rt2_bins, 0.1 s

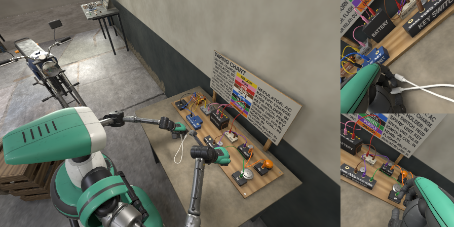R 529 -322 224, 2 9 -100, 96 -26 0, 12, tips 17 28 106, 17 66 108, 6 43 74, -10 40 66, -22 39 60. L 595 23 2, 1 4 -100, -98 20 0, 10, tips 17 -29 106, 18 -65 108, 6 -43 74, -10 -40 66, -22 -39 60. Base. Camera 159 -554 984, 38 59 -72, 79 -61 -8

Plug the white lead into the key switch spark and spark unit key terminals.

0 128 128 128 128 128 128 224 128 128 128 128 128 128 128 128 128 128 128 128 128 128 128 128 128 127 128 128 128 229 128 128 128 128 128 128 128 128 128 128 128 128 128 128 128 128 128 128
